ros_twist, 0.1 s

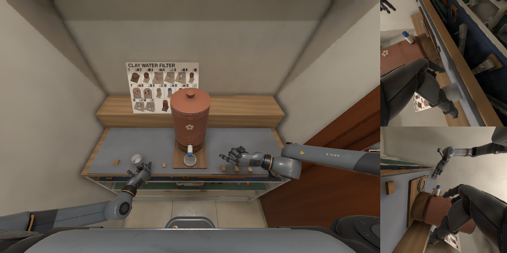R 433 -205 173, 83 38 -40, -35 92 14, 71, tips 16 -13 122, 29 106 123, 6 44 75, -13 40 67. L 404 275 47, 83 45 -34, -48 88 0, 69, tips 17 13 122, 29 -101 125, 6 -44 75, -13 -40 67. Base. Head 0 50. Camera 127 0 725, 64 0 -77, 0 -100 0

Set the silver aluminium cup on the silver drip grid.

right_twist: {linear: {x: 0.000, y: 0.000, z: 0.000}, angular: {x: 0.00, y: 0.00, z: 0.00}}
right_gripper: {position: 0.071}
right_thumb: {thumb_x: 0.000, thumb_y: 0.000, thumb_z: 0.000}
right_index: {index_x: 0.000, index_y: 0.000, index_z: 0.000}
right_middle: {middle_x: 0.000, middle_y: 0.000, middle_z: 0.000}
right_ring: {ring_x: 0.000, ring_y: 0.000, ring_z: 0.000}
left_twist: {linear: {x: 0.000, y: 0.000, z: 0.000}, angular: {x: 0.00, y: 0.00, z: 0.00}}
left_gripper: {position: 0.069}
left_thumb: {thumb_x: 0.000, thumb_y: 0.000, thumb_z: 0.000}
left_index: {index_x: 0.000, index_y: 0.000, index_z: 0.000}
left_middle: {middle_x: 0.000, middle_y: 0.000, middle_z: 0.000}
left_ring: {ring_x: 0.000, ring_y: 0.000, ring_z: 0.000}
cmd_vel: {linear: {x: 0.000, y: 0.000}, angular: {z: 0.00}}
head: {pan: 0.00, tilt: 0.00}
